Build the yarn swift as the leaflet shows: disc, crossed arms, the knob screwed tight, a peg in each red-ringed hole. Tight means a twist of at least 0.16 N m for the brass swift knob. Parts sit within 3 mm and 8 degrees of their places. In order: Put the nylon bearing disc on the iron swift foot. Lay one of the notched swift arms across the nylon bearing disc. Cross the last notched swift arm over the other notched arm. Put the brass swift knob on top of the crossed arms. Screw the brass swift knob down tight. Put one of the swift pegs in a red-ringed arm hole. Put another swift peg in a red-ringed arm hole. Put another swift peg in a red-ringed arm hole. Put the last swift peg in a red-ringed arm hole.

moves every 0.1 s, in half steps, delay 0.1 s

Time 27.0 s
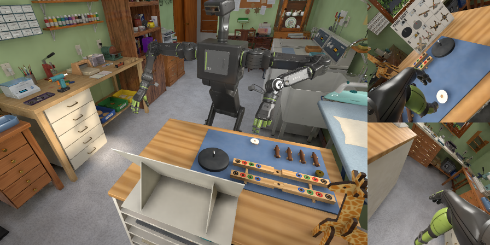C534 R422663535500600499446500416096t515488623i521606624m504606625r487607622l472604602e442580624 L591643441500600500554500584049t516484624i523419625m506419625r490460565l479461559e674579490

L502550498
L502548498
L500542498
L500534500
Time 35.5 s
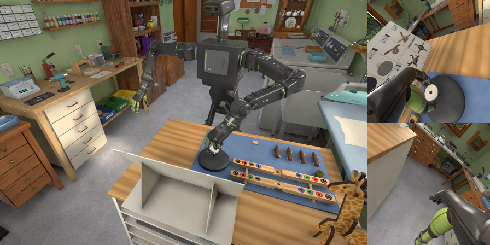C534 R422663535500600500447500416096t515488623i521606624m504606625r487607622l472604602e442580624 L532647409501600500591499542037t515480624i524428626m506429625r490457556l478458551e622583449

hold
hold
L502500500
hold
L500504502
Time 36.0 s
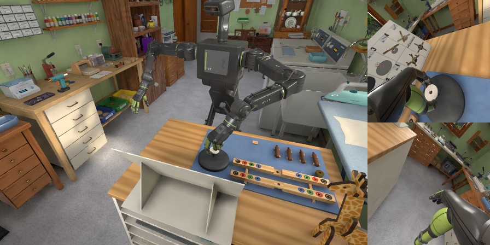C534 R422663535500600500447500416096t515488623i521606624m504606625r487607622l472604602e442580624 L532648409501600500591499542037t515480624i524428626m506429625r490457556l478458551e622584449

L500506502
L502508500
L504508500
L502508502
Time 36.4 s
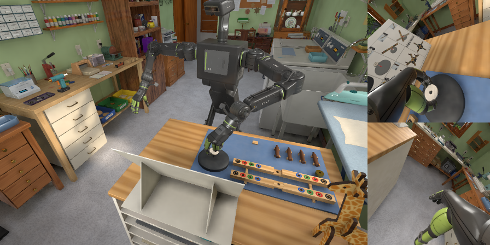C534 R422663535500600500446500416096t515488623i521606624m504606625r487607622l472604602e442580624 L532650409501600500591499542037t515480624i524428626m506429625r490457556l478458551e622585448

L502508502
L502508502
L502508502
L500508502
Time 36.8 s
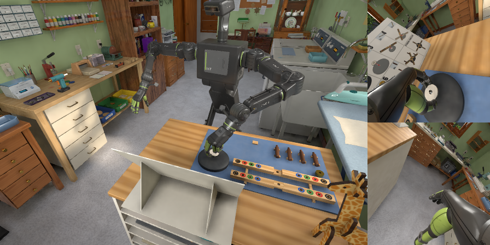C534 R422663535500600500446500416096t515488623i521606624m504606625r487607622l472604602e442580624 L532652409501600500591499542037t515480624i524428626m506429625r490457556l478458551e621586449

L502510500
L502510500
L502508500
L502508500
